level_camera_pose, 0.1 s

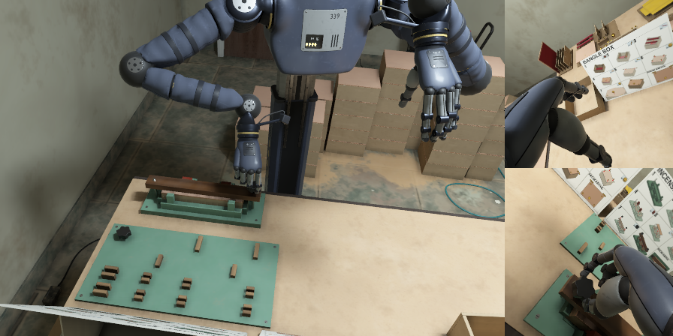R 28 795 860, 0 100 -2, 5 -2 -100, 15, tips 3 26 124, 26 67 126, 6 45 69, -10 42 62, -22 41 56. L 338 440 683, 0 100 0, -14 0 99, 96, tips 15 12 123, 21 -106 124, 4 -106 125, -13 -107 122, -28 -104 102. Base. Camera 902, 2 65 76, 100 -3 0
R507699465500600498505498400015t500500500i500500500m500500500r500500500l500500500 L584610421500600500486500599096t500500500i500500500m500500500r500500500l500500500 B500500500

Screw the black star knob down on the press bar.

R507699465500600499505499400003t513507498i492491497m500500499r500500499
